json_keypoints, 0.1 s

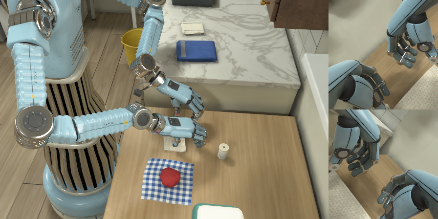R 520 -259 41, 0 0 -100, 94 34 0, 55, tips 16 54 128, 25 125 128, 7 126 128, -12 126 123, -28 128 107. L 509 -144 44, 0 0 -100, -98 21 0, 44, tips 16 -59 128, 25 -119 127, 6 -120 127, -11 -120 122, -28 -123 106. Camera 523 -1008 939, -7 70 -71, 100 10 0
{"right": {"points": [519.9, -259.7, 160.8, 484.6, -272.2, 40.8, 555.1, -246.5, 40.8], "thumb": [16.2, 53.6, 128.4], "index": [24.8, 125.0, 127.8], "middle": [6.7, 125.5, 127.5], "ring": [-11.5, 125.6, 122.5], "little": [-27.7, 128.4, 106.5]}, "left": {"points": [508.4, -143.5, 164.3, 477.5, -137.1, 44.2, 540.0, -150.7, 44.4], "thumb": [16.0, -59.1, 127.6], "index": [25.0, -119.3, 127.2], "middle": [6.4, -119.7, 127.4], "ring": [-11.1, -120.2, 122.1], "little": [-27.6, -122.8, 106.3]}}

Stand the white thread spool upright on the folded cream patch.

{"right": {"points": [537.7, -262.3, 193.4, 503.7, -273.8, 72.8, 575.8, -249.7, 74.1], "thumb": [16.0, 52.9, 127.9], "index": [24.8, 125.2, 127.8], "middle": [6.6, 125.8, 127.5], "ring": [-11.3, 125.8, 122.9], "little": [-27.7, 128.6, 106.4]}, "left": {"points": [509.8, -143.0, 213.0, 478.2, -136.2, 93.0, 541.5, -149.9, 93.0], "thumb": [15.8, -58.3, 126.8], "index": [25.0, -119.6, 127.2], "middle": [6.6, -120.1, 126.8], "ring": [-11.1, -120.4, 122.1], "little": [-27.2, -122.8, 106.2]}}
